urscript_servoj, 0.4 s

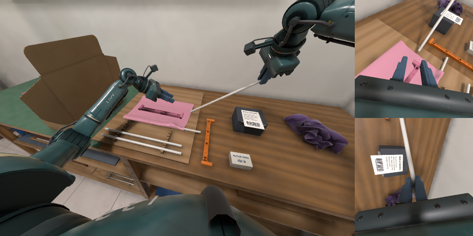R joints 114 31 -97 82 -95 85 -57, 596 -173 247, 45 -9 -89, 86 32 40, 9. L joints 46 38 -25 87 -93 74 -41, 581 180 115, 36 -74 -57, -90 -43 0, 30. Torso joints 256. Base. Head 15 42. Camera 110 22 431, 72 19 -67, 26 -97 0
servoj([1.9929, 0.5448, -1.6962, 1.4371, -1.6510, 1.4886, -0.9915]) # right
rq_move(235) # right
servoj([0.8052, 0.6583, -0.4338, 1.5176, -1.6178, 1.2965, -0.7106]) # left
rq_move(185) # left
set_torso([0.256])
set_base([0.000, 0.000, 0.0000])
set_head([0.2620, 0.7320])

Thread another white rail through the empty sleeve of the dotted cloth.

servoj([1.9555, 0.4794, -1.6962, 1.2085, -1.6580, 1.4546, -1.1410]) # right
rq_move(255) # right
set_head([0.2622, 0.7307])
